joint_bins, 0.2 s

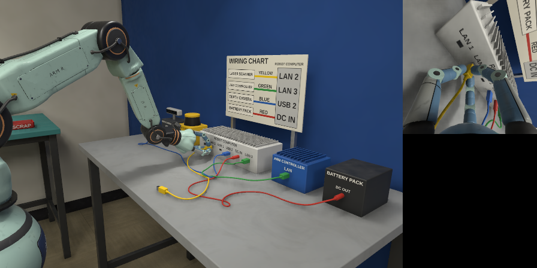R joints -21 51 96 30 -44 43, 697 193 43, 92 0 -39, 20 -87 46, 12, tips 0 -16 146, 9 5 146, -12 8 146. Torso joints 280. Base. Camera 18 -729 381, 56 79 -24, 82 -58 0

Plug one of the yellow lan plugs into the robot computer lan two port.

128 128 127 128 129 128 0 128 130 127 126 127 127 129 127 127 128 128 128 128
